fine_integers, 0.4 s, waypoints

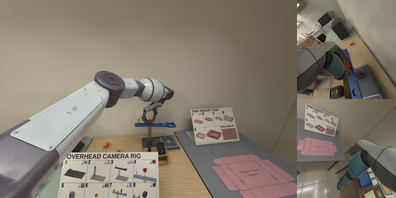R 620 -607 1245, 0 0 -100, 100 0 0, 119, tips 21 -13 152, 30 130 154, 6 130 155. L 868 323 1054, -1 1 -100, 61 -79 -1, 30, tips 23 -33 153, 30 -83 155, 6 -83 154. Base. Head 25 17. Camera 217 38 1451, 87 40 -30, 42 -91 0
61991,-60723,124487,-22194,-22204,2,11900,2127,-1348,15194,2995,12958,15361,573,13023,15451,86777,32338,105371,-29653,-10033,97,2981,2326,-3263,15274,2963,-8276,15463,589,-8293,15401,0,0,0,4280,3020

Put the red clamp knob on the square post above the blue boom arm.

61882,-60714,124533,-22201,-22212,6,11900,2126,-1344,15195,2996,12954,15362,572,13018,15452,86682,32170,105286,-31157,3027,152,1496,2483,-5016,14821,2917,-6964,15165,675,-7781,15298,-1,8,0,4275,3024
